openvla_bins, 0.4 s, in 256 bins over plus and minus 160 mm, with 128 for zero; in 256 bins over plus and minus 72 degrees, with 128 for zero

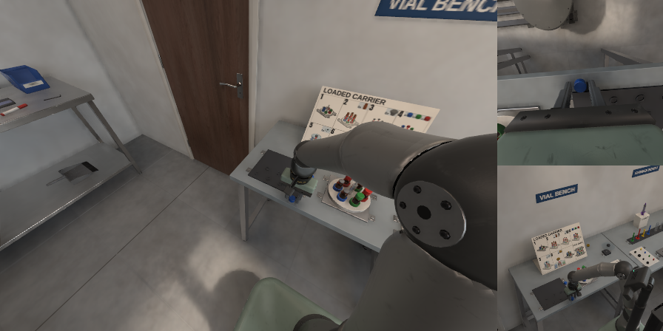R 167 121 629, 0 69 73, -86 -37 36, 32. Base. Camera 558, 0 -69 -72

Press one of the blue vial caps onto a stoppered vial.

130 124 125 128 128 128 35 128 128 128
